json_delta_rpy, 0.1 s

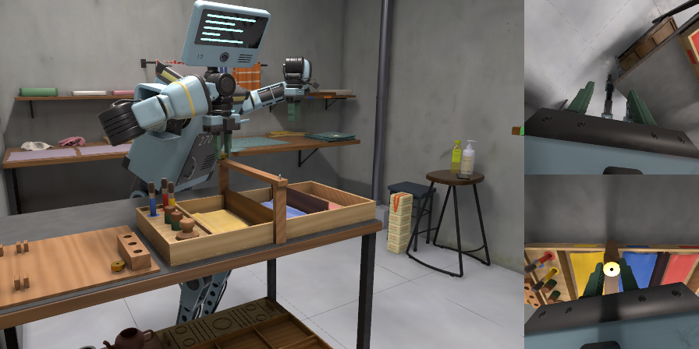R 339 -323 180, 1 0 -100, 38 93 0, 27. L 402 165 257, 0 0 -100, -2 -100 0, 60. Base. Camera 927 -1371 377, -39 90 -21, 92 40 -1

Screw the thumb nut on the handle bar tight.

{"right": {"rotation": {"roll": 0.2, "pitch": 0.1, "yaw": -10.5}, "grip": 0.21}}
